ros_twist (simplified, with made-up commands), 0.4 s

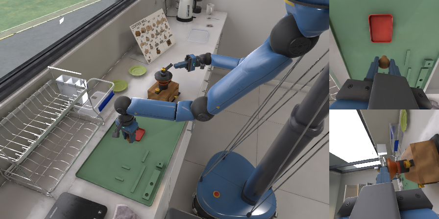R 598 -91 1032, 58 82 0, 0 0 -100, 0. L 548 434 933, 0 0 -100, -100 0 0, 30. Base. Camera 91 845 1737, 37 -59 -71, -84 -54 1

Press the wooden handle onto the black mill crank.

right_twist: {linear: {x: 0.001, y: 0.001, z: 0.000}, angular: {x: 0.00, y: 0.00, z: 0.00}}
right_gripper: {position: 0.000}
left_twist: {linear: {x: 0.060, y: -0.146, z: 0.115}, angular: {x: 0.00, y: 0.00, z: 0.00}}
left_gripper: {position: 0.000}
cmd_vel: {linear: {x: 0.000, y: 0.000}, angular: {z: 0.000}}
